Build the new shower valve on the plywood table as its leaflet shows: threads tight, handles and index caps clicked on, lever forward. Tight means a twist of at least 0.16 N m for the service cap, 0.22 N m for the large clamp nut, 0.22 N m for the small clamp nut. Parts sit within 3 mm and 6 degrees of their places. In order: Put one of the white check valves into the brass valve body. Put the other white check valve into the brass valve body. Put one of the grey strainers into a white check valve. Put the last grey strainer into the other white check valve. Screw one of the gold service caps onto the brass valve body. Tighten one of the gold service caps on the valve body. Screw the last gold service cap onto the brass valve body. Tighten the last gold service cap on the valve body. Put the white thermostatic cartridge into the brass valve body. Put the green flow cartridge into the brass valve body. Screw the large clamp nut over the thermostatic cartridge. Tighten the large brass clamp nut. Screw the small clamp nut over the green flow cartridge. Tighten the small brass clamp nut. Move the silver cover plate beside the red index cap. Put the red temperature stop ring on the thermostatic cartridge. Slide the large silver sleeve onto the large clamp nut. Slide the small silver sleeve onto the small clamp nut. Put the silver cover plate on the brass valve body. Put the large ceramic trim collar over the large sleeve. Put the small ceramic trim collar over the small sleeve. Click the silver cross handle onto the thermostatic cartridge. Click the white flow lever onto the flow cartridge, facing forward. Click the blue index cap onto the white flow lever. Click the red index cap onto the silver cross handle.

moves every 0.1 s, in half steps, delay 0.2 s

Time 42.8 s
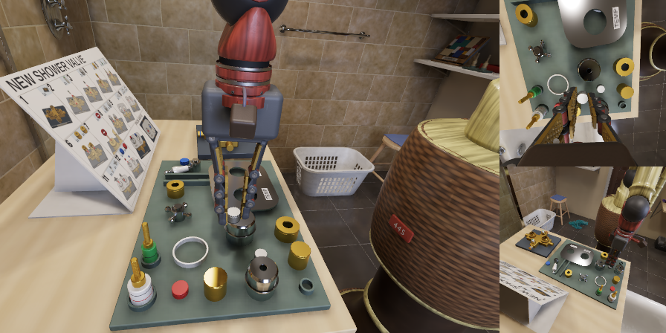C531 R498561327500600500599500511020e567414344

R488492575502464500500
R486492573502464500500
R486492575502464500500
R486492575502464500500
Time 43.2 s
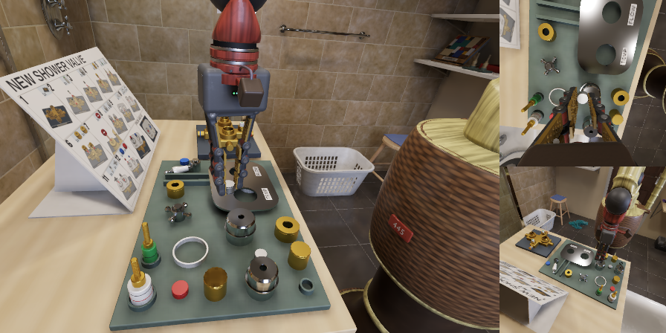C531 R495559344500600499592500539020e566413353

R486492575500466500500
R488492575500466500500
R488492575502464500500
R488492573502464500500
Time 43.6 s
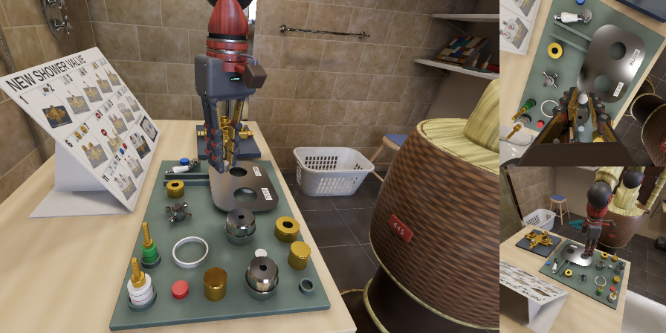C531 R492558358500600499580500559020e565413359

R489492571502464500500
R489492571502466500500
R486492573501466502500
R486492573501464502500
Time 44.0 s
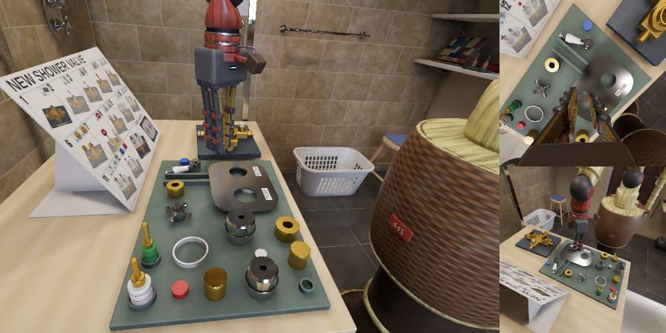C531 R489557374500600499562500579020e564414366

R486492573502464500500
R486492573502466500500
R486492573502466500500
R489492571502464500500
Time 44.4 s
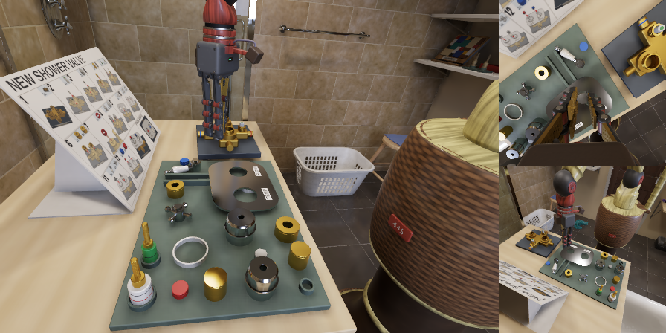C531 R485556392500600499536501593020e561417375

R489490571502464500500
R486490573502464500500
R486490573502466500500
R488492573502466500500
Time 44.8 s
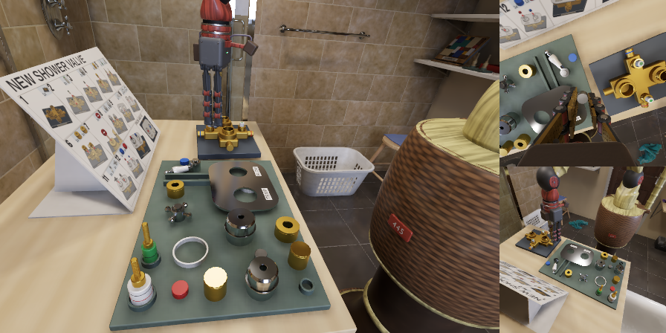C531 R482555406500600500513500599020e560419381

R488494573502466500500
R487496577501470502500
R487504577500482500500
R486510575
